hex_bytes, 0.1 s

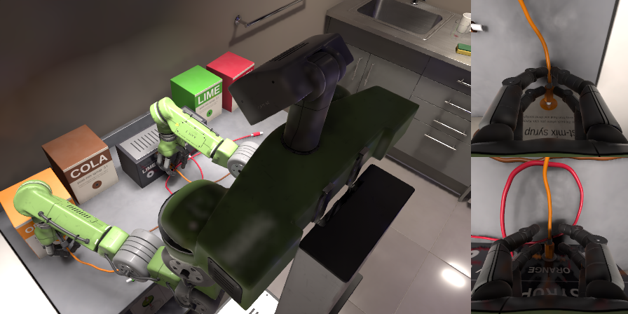R -184 962 837, 4 100 -4, -66 0 -75, 29, tips 19 -22 147, 18 23 147, -18 22 146, -18 -22 147. L -471 966 508, 1 100 0, -74 1 -67, 2, tips 19 8 147, 18 -10 147, -18 -13 145, -18 13 146. Base. Camera 1025, 3 73 68, 100 -4 0

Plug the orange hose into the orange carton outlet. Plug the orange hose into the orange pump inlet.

8468317798007E27FFC5C800800800800800800800800800800800800800800800800800800FFF8008008008008008008008008008008008007FC8007FE
